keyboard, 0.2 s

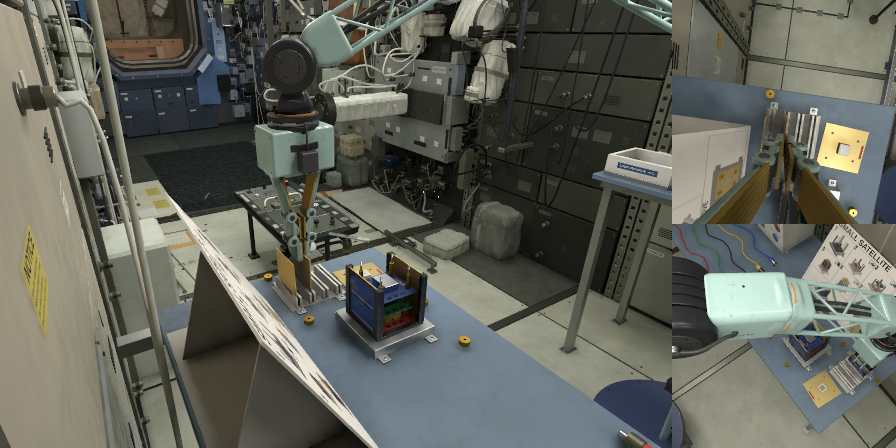R -76 400 766, 0 100 0, 86 0 50, 1. Camera 1327, -1 42 91, 100 1 0

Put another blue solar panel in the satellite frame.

> r20 x1
